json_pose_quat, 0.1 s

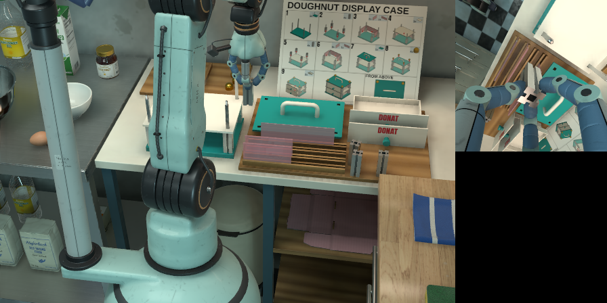R 407 -75 242, 4 -1 -100, 100 3 4, 18, tips 0 -13 145, 18 10 146, -16 8 146. Base. Camera -945 -283 1088, 77 15 -61, 17 -99 -3
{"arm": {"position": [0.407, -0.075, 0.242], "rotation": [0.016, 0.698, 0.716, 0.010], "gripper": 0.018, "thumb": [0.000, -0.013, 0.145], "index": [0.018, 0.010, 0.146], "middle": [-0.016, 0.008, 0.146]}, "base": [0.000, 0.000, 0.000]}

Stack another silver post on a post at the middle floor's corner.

{"arm": {"position": [0.410, -0.041, 0.247], "rotation": [0.016, 0.700, 0.714, 0.016], "gripper": 0.003, "thumb": [0.000, -0.006, 0.142], "index": [-0.009, 0.002, 0.131], "middle": [0.012, 0.001, 0.129]}}
